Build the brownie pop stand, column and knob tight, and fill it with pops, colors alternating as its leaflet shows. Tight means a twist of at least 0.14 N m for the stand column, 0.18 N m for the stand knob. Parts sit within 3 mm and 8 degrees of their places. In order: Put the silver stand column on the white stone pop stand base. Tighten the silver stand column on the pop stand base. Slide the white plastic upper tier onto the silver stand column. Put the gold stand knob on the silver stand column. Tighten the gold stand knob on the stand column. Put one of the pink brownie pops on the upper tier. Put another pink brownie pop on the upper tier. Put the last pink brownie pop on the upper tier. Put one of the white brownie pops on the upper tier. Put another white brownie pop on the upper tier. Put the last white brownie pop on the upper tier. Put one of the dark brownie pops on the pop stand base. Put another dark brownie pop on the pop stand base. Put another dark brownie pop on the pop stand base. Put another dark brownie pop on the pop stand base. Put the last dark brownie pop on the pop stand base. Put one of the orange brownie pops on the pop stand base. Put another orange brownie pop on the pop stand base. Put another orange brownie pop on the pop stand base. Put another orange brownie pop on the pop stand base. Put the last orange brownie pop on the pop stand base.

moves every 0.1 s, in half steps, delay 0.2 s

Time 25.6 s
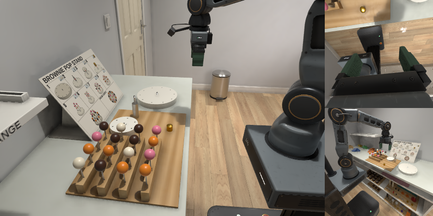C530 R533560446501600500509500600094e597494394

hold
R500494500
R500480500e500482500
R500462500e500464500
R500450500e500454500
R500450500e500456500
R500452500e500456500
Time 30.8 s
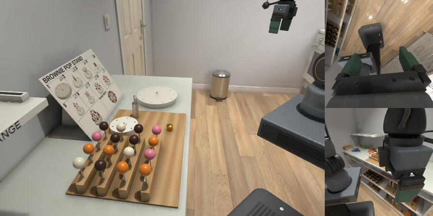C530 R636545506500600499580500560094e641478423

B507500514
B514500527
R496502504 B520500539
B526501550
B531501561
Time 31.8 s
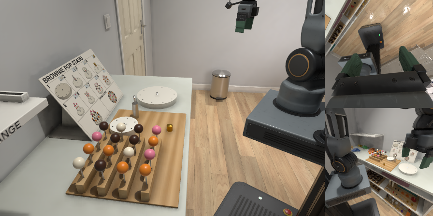C530 R588545513501600499558500581094e617478436

B544504584
B543504580
B541503574
B537503568
B533502560
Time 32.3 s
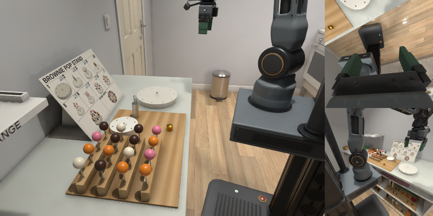C530 R542545506501600499532500595094e592478440

B528502551
B523502540
R501500501 B516501529
B510501516
R504500501
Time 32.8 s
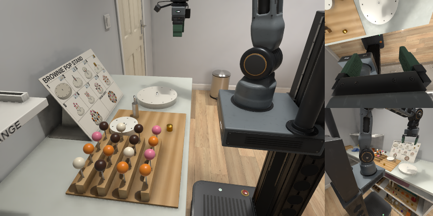C530 R516545496501600500515500599094e577478440

hold
hold
hold
R499500501
hold
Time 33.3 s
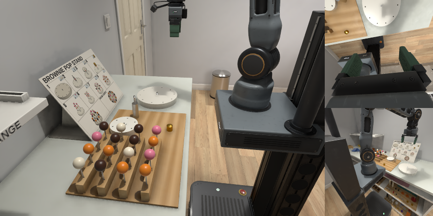C530 R515545495501600500514500599094e576478440

hold
R489514491500500500460 B500500500
R475532480500500500460
R457554467500498500460
R447568457500498500462
R437580449500498500500
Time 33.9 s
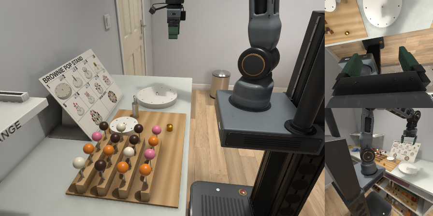C530 R511549493501600500514500599083e573478441

R433586445500498500500
R430588445500496503500
R430588445
R432588444499498501500
R430588442500498500500
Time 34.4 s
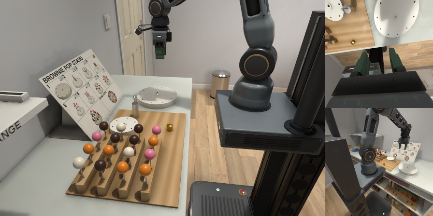C530 R495570479501600500512500599050e559482444

R429588444
R430588445500496503500
R434582449
R441572454
R458552465
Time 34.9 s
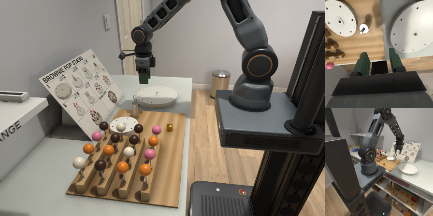C530 R477593465501600500509500600050e539493445

R475532480499498501500
R487516490
R493508496
R496504499
hold
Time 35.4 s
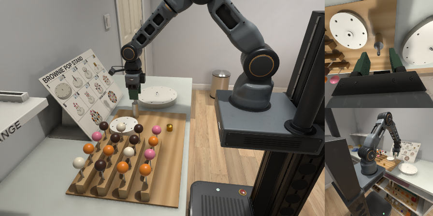C530 R469604458500600500508500600050e532499444

R500500500
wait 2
R499514501
R497530503
R497544503
R499546504
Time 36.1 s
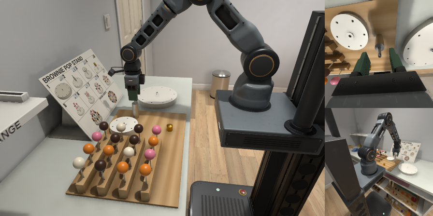C530 R468606458500600500508500600050e530500444

R500542503
R499532501
R500516500
R500504500
hold
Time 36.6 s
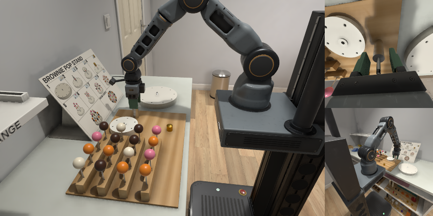C530 R468616459500600500508500600050e526505445

R500500500500500500460
R500500500500500500460
R500500500500500500460
hold
R500500500500500500460
R500500500500500500464
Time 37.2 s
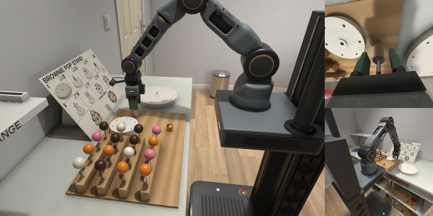C530 R468616459500600500508500600040e526505445

hold
hold
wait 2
R500494500
R500486500
R500476500
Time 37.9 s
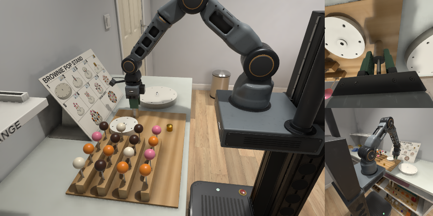C530 R468616459500600500508500600027e526505445

R500466500
R501450504500496500500
R504436510500488500500
R514438526500466500500
R523450541501442499500
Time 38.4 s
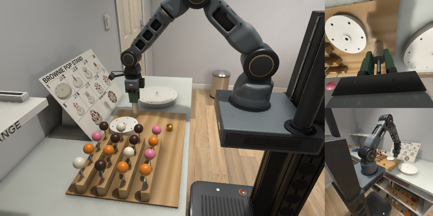C530 R468605460500600500505500600027e531500445

R527474551501428499500
R529490556501424499500
R527500557501422501500
R527500557501422501500
R529502556501422499500
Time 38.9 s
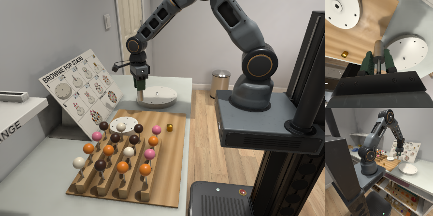C530 R475599472500600500446500584027e537495449

R529500556501422499500
R529500556501422499500
R529500556501422501500
R529500556501422501500
R529500556501422499500
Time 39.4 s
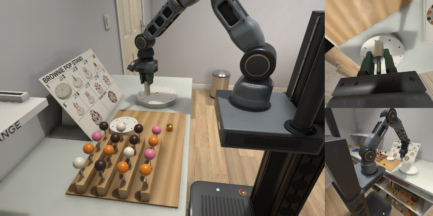C530 R482599487500600500404500530027e540495456

R529500556501422499500
R529500556501422499500
R529502556500422500500
R527506551500428500500
R518518536501450501500
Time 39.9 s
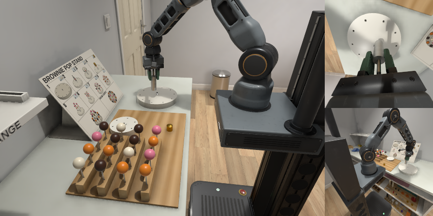C530 R490599501500600500408500461027e543496462

R508526517503476500500
R504522504501492499500
R501512501500496500500
hold
hold
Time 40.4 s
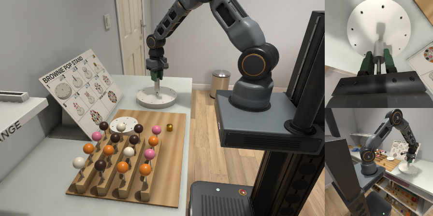C530 R492604506500600500420500440027e542499466

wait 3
R499502501
R497504500
R497508500499500499500
R497510500
R499510501
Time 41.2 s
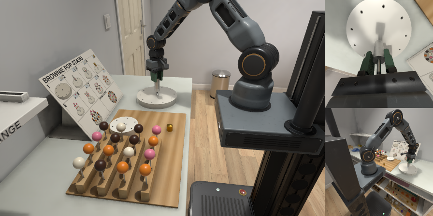C530 R492605506500600500420500440027e541499466

R500510500
R500510500
R500510500
R500510500
R500508500
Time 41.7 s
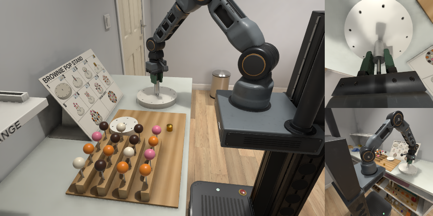C530 R492608507501600499420500440027e540501467

R500506500
R500504500
R500498500
hold
hold
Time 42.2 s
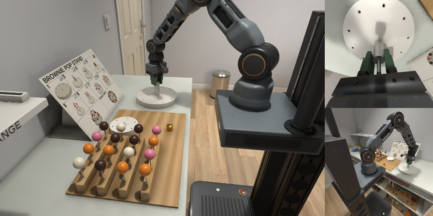C530 R492610507501600499420500440027e540502468

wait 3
R500500500500550500500
R500502500500600500500
R500502500500622500500
R500502500500624500500
R500502500500624500500
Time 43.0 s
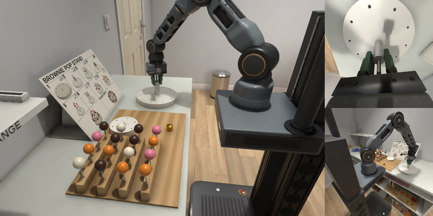C530 R492610507501600499400500491027e540502468

R500502500500624500500
R500502500500624500500
R500502500500626500500
R500502500500626500500
R500502500500626500500
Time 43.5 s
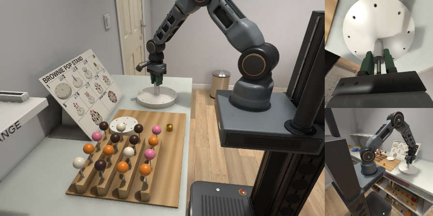C530 R492610507500600500449500586027e540502468

R500502500500624500500
R500502500500624500500
R500502500500624500500
R501502501500624500500
R501502501500626500500
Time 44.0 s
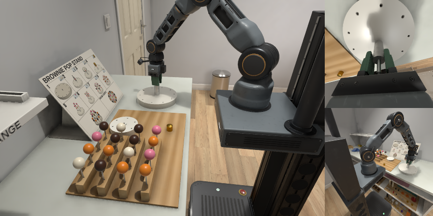C530 R492610507501600500555500584027e540502468

R501502501500626500500
R501502501500624500500
R500502500500624500500
R500502500500626500500
R500502500500626500500
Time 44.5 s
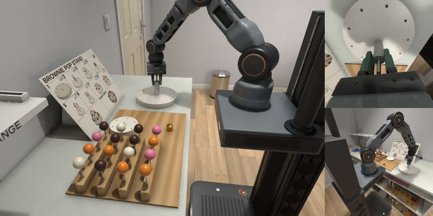C530 R492610507501600500599499487027e540502468

R500502500500624500500
R500502500500624500500
R500502500500626500500
R501502499500626500500
R501502499500624500500
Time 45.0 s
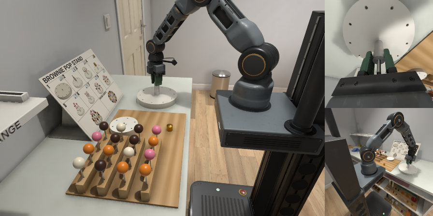C530 R492610507501600499531499405027e540502468

R500502500500616500515
R501502499500576500512
hold
hold
R500502500
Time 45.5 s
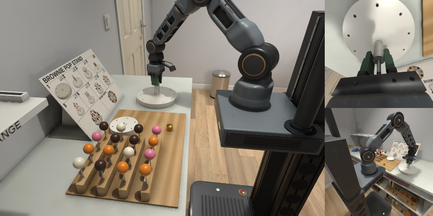C530 R492610507501600499455500411029e540502468

hold
R499500501500492500500
R500500500500450500500
R500500500500404500500
R500500500500380500500
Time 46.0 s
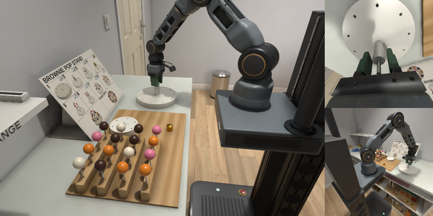C530 R492610507501600499467500405039e539502468

R500498500500376500500
R500500500500376500500
R501500501500376500500
R501500501500376500500
R500500500500376500500
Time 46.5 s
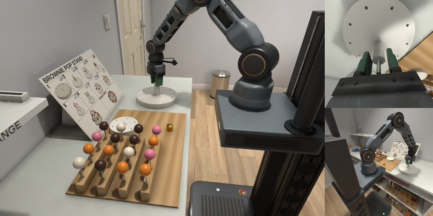C530 R492610507501600500569499428039e539502468

R500500500500374500500
R500500500500374500500
R500500500500376500500
R500500500500376500500
R500500500500376500500
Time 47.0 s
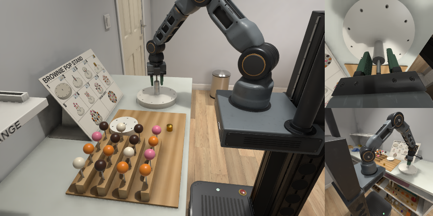C530 R492610507501600500595499531039e540502468

R500500500500376500500
R500500500500376500500
R500500500500374500500
R500500500500374500500
R500500500500376500500
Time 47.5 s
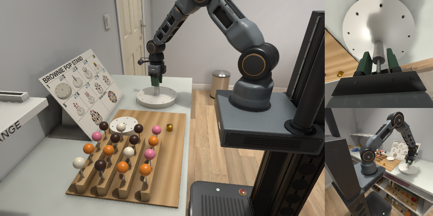C530 R492610507500600500513500599039e540502468

R500500500501376499500
R500500500501376499500
R499500499500376500500
R500500500500376500500
R500500500500374500500
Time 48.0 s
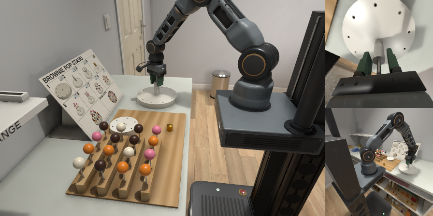C530 R492610507501600500417501555039e540502468

R500500500500374500500
R500500500500376500500
R500500500500384500461
R500500500500426500500
R500500500500470500500
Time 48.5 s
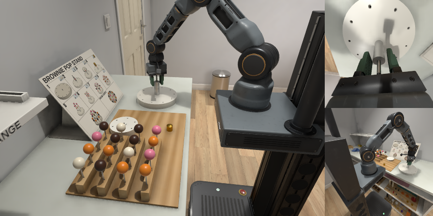C530 R492610507501600500413501450039e540502468

hold
hold
hold
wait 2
R500500500500550500500
R500500500500600500500
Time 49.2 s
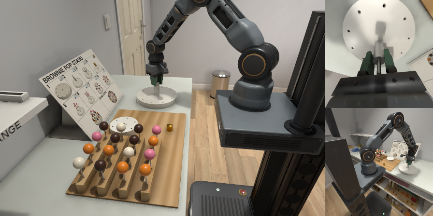C530 R492610507501600500421500439027e540502468

R500500500500624500500
R500500500500624500500
R501500501500624500500
R501500501500624500500
R501500501500626500500
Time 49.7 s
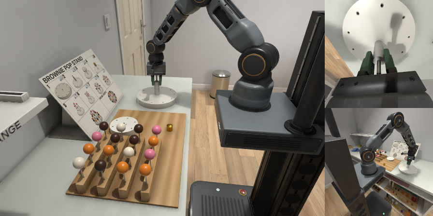C530 R492610507501600500403501525027e540502468

R501500501500626500500
R501500501500626500500
R501500501500624500500
R501500501500624500500
R501500501500624500500
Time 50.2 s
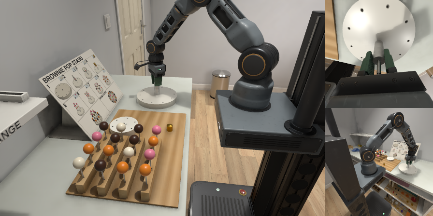C530 R492610507501600500480501598027e540502468

R501500501500624500500
R500500500500624500500
R501500499500626500500
R501500499500626500500
R501500499500624500500
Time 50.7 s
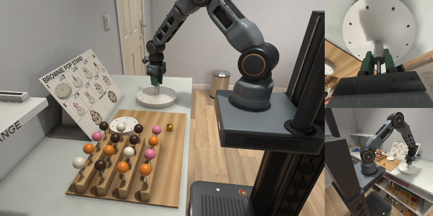C530 R492610507501600500579500561027e540502468

R503500500500624500500
R500500500500626500500
R500500500500626500500
R500500500500624500500
R500500500500624500500
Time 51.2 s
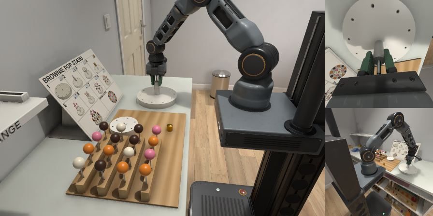C530 R492610507501600500589499454027e539502468

R500500500500624500500
R500500500500626500500
R500500500500626500500
R500500500500616500515
R500500500500574500512
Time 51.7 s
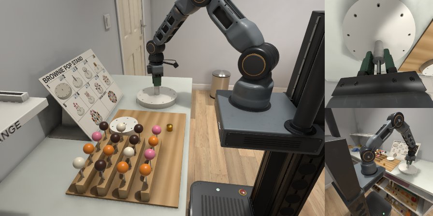C530 R492611507501600500498500400027e539502468

R500500500500530500500
hold
hold
hold
R500500500500492500500
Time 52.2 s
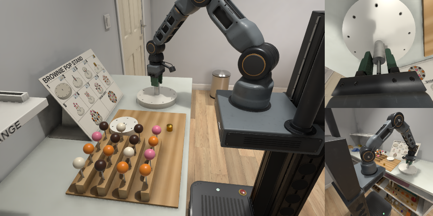C530 R492611507501600500455500411039e539502468

R500500500500450500500
R500500500500404500500
R500500500500380500500
R500498500500376500500
R500498500500376500500
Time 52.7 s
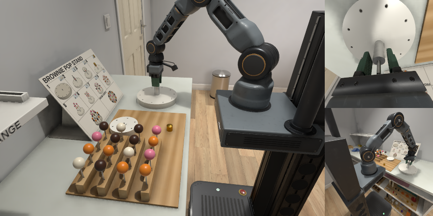C530 R492611507501600500498500400039e539502468

R500500500500376500500
R500500500500374500500
R501500501500374500500
R501500501500376500500
R500500500500376500500
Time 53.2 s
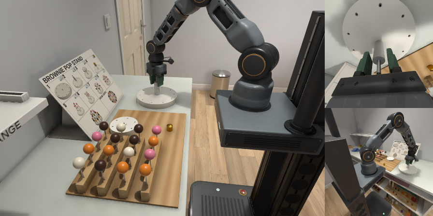C530 R492610507501600500589499455039e540502468

R500500500500376500500
R500500500500376500500
R500500500500376500500
R500500500500374500500
R500500500500374500500
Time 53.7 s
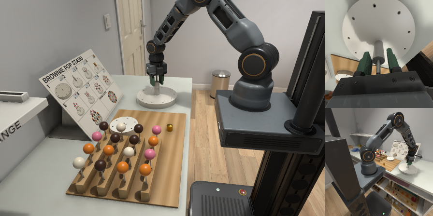C530 R492610507500600500580500560039e540502468

R500500500501376499500
R500500500501376499500
R499500499500376500500
R500500500500376500500
R500500500500376500500
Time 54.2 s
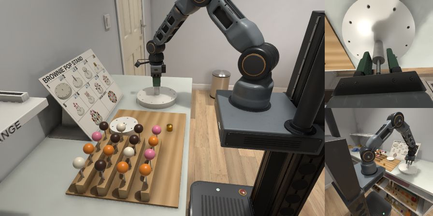C530 R492610507501600500480500598039e539502468

R500500500500374500500
R500500500500374500500
R500500500500376500500
R500500500500376500500
R500500500500376500500
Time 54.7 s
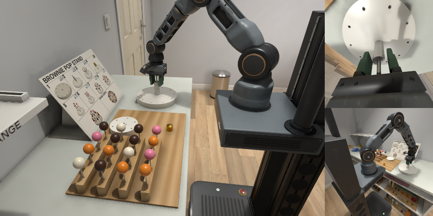C530 R492611507501600500403501524039e539502468

R500500500500384500461
R500500500500424500500
hold
hold
hold
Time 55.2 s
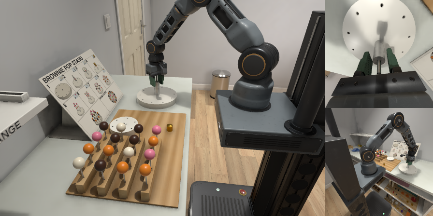C530 R492611507501600500420500440030e539502468

R500500500500500500500
hold
hold
R501500501500550500500
R501500501500600500500
R501500501500624500500
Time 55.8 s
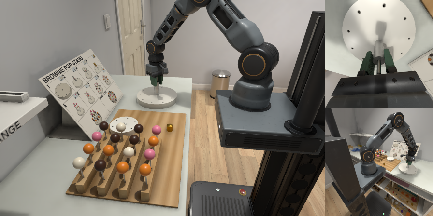C530 R492611507501600500414501450027e539502468

R501500501500624500500
R501500501500624500500
R501500501500624500500
R501500501500626500500
R501500501500626500500
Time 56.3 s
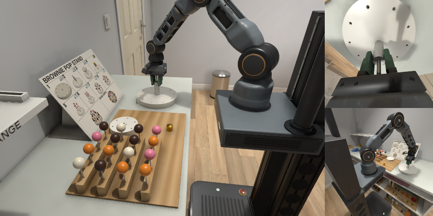C530 R492611507501600499417501555027e539502468

R501500501500624500500
R501500501500624500500
R501500501500624500500
R501500501500626500500
R503500500500626500500
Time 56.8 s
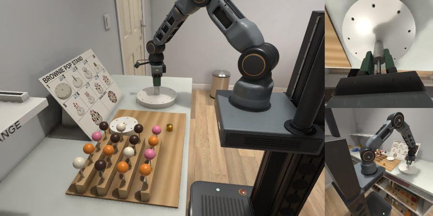C530 R492611507501600499513500599027e539502468

R503500500500624500500
R503500500500624500500
R503500500500624500500
R503500500500624500500
R503500500500624500500
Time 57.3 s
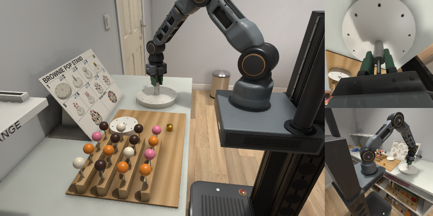C530 R492611507501600500595500531027e539502468

R503500500500626500500
R503500500500626500500
R503500500500624500500
R503500500500624500500
R503500500500624500500
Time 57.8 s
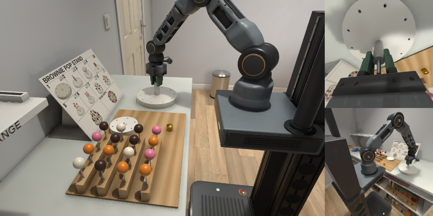C530 R492611507501600500569499428027e539502468

R503500500500626500500
R501500501500626500500
R501500501500616500515
R500500500500574500512
R501500499500530500500
